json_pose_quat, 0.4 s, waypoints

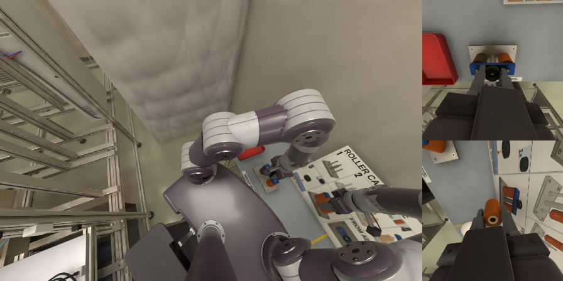R 366 -266 1034, 0 0 -100, 93 -37 0, 38. L 330 -37 990, 1 0 -100, -55 -83 0, 33. Base. Camera -14 43 1685, 31 34 -89, 73 -69 0
{"right": {"position": [0.366, -0.266, 1.034], "rotation": [0.000, -0.827, -0.562, -0.001], "gripper": 0.038}, "left": {"position": [0.330, -0.037, 0.990], "rotation": [0.000, 0.958, -0.288, 0.003], "gripper": 0.033}, "base": [0.000, 0.000, 0.000]}

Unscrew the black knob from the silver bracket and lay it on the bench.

{"right": {"gripper": 0.024}, "left": {"position": [0.329, -0.036, 0.990], "rotation": [0.002, 0.987, 0.164, -0.001], "gripper": 0.020}}
